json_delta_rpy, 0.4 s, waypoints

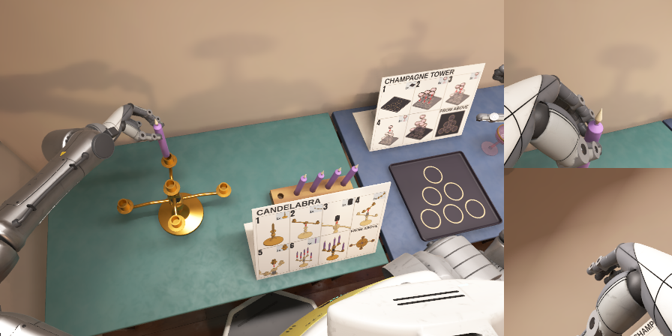R 316 -593 558, 86 51 -11, 51 -80 30, 104, tips 9 -10 133, 25 112 135, 7 113 135, -11 113 131. L 696 103 381, -24 -67 -71, -94 35 -1, 15, tips 16 -33 134, 25 -64 135, 7 -64 135, -11 -46 60. Base. Camera 185 170 1123, 36 -28 -89, -50 -86 7

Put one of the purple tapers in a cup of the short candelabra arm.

{"right": {"position": {"x": -0.1, "y": 0.1, "z": 0.1}, "rotation": {"roll": -0.1, "pitch": -0.1, "yaw": 0.0}}, "left": {"position": {"x": -0.2, "y": -0.8, "z": -7.9}, "grip": 0.00, "thumb": {"thumb_x": 1.0, "thumb_y": -12.6, "thumb_z": -2.9}, "index": {"index_x": -0.8, "index_y": 5.0, "index_z": -1.8}, "middle": {"middle_x": -0.5, "middle_y": 6.9, "middle_z": -2.9}, "ring": {"ring_x": 0.0, "ring_y": 0.8, "ring_z": 0.4}}, "base": {"forward": 0.2, "left": 0.1, "turn_left": 0.0}}
